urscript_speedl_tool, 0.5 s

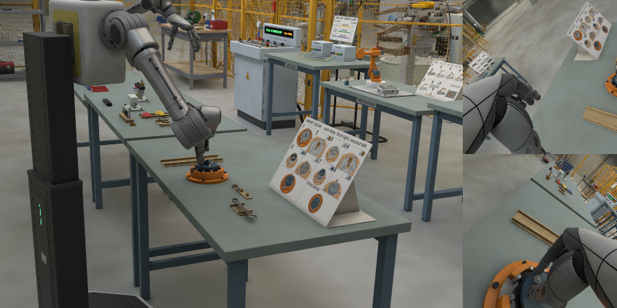R -112 673 2215, 0 100 3, -25 -3 97, 10, tips 15 32 134, 17 69 136, 7 47 71, -11 45 65. L -208 277 2588, 0 100 0, -98 0 22, 104, tips 9 10 133, 25 -112 135, 6 -113 135, -11 -113 131. Base. Camera 743, 0 28 96, 100 -2 0

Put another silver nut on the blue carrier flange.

speedl(in_tool([-0.001, 0.002, -0.037, 0.00, 0.00, 0.00]), a=5) # right
rq_move(228) # right
set_thumb([0.000, 0.002, 0.002]) # right
set_index([0.000, 0.000, 0.000]) # right
set_middle([-0.001, 0.000, 0.003]) # right
set_ring([0.000, -0.002, 0.008]) # right
speedl(in_tool([0.000, 0.000, 0.000, 0.00, 0.00, 0.00]), a=5) # left
rq_move(0) # left
set_thumb([0.000, 0.000, 0.000]) # left
set_index([0.000, 0.000, 0.000]) # left
set_middle([0.000, 0.000, 0.000]) # left
set_ring([0.000, 0.000, 0.000]) # left
set_base([0.000, 0.000, 0.000])
